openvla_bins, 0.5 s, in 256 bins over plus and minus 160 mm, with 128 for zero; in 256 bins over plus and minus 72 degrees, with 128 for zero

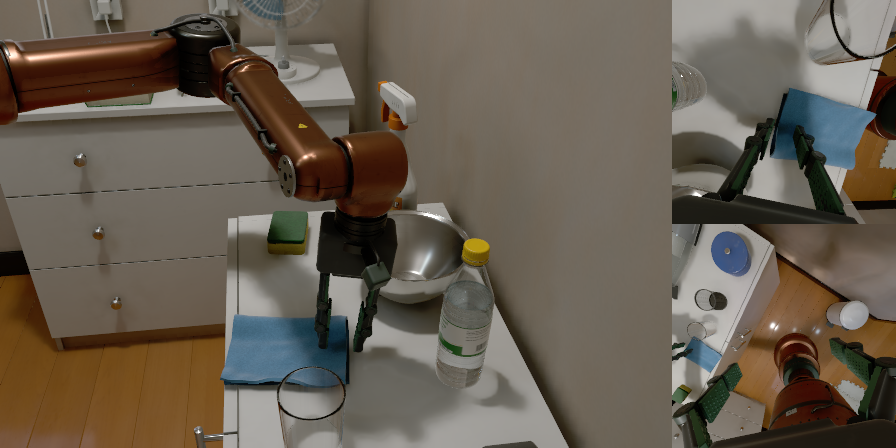R -305 71 355, 0 83 55, -61 44 -66, 138. L 9 152 881, -11 83 55, -99 -11 -4, 36. Camera 656, 0 -83 -55

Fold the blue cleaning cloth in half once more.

128 128 128 128 128 128 255 126 136 132 128 128 129 35
